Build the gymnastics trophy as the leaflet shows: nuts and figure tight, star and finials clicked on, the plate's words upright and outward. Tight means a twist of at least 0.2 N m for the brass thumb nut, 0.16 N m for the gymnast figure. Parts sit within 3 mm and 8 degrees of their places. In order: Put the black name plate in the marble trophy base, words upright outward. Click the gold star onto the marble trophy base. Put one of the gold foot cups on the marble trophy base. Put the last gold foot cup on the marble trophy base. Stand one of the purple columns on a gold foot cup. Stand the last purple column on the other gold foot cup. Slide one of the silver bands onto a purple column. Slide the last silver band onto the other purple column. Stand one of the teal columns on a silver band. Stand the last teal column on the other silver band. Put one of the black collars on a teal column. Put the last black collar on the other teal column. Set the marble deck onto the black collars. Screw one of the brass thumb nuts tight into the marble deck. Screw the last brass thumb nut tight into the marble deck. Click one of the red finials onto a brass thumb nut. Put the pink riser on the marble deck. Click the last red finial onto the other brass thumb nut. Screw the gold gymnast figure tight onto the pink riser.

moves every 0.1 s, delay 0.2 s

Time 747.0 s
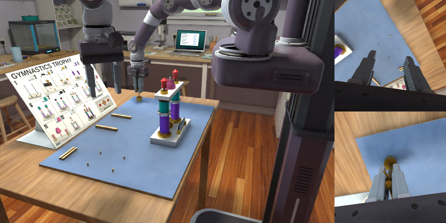C524 R462607550500600500593501463013e505500526 L459557400500600500410500457053e498442398

R503475493500516500500
R506475489499517499500
R508475486499518499500
R508475484500519500500
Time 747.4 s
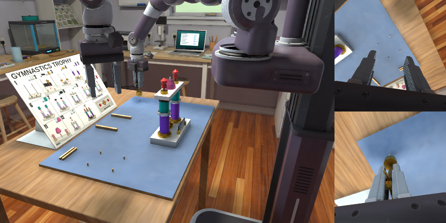C524 R462599549499600501585501448013e506491524 L459557400500600500410500457053e498442398

R508474482500519500500
R509474481499519499500
R509474481499519499500
R509475481499519500500
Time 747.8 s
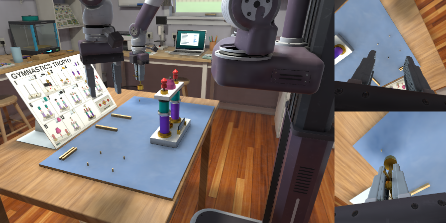C524 R465588543499600501566501425013e508479520 L459557400500600500410500457053e498442398

R509475481500519500500
R509474481500519499500
R509473481499519499500
R509474481499519500500
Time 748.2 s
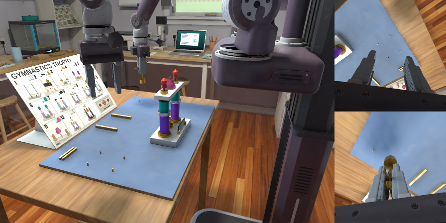C524 R469577535499600501542501409013e511467515 L459557400500600500410500457053e498442398

R509475482499520500500
R508475481499520499500
R508475480500519499500
R508475481500519500500
